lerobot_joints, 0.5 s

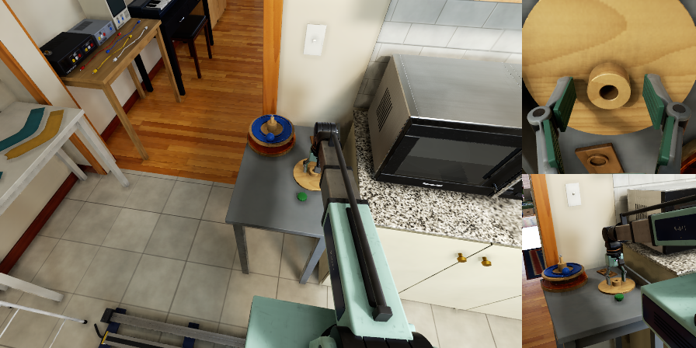R joints -6 78 114 120 0 -78 6, 726 66 31, 0 0 -100, 0 100 0, 65. Torso joints 693. Camera 28 182 895, 59 10 -80, 17 -99 0
{"j1.pos": -5.6, "j2.pos": 78.0, "j3.pos": 113.6, "j4.pos": 119.9, "j5.pos": -0.2, "j6.pos": -77.8, "j7.pos": 5.8, "grip.pos": 68, "t1.pos": 693.1}

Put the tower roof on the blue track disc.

{"j1.pos": -5.7, "j2.pos": 77.7, "j3.pos": 113.9, "j4.pos": 120.1, "j5.pos": -0.2, "j6.pos": -77.5, "j7.pos": 5.9, "grip.pos": 26, "t1.pos": 693.1}
